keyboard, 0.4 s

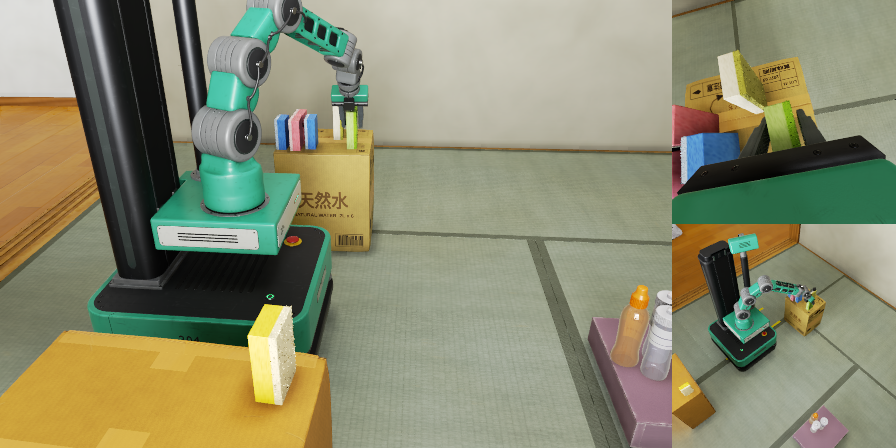R 38 559 1784, 6 87 49, 99 0 -11, 44. Camera 995, -1 46 89, 100 3 0

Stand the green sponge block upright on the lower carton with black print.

> r9 z5
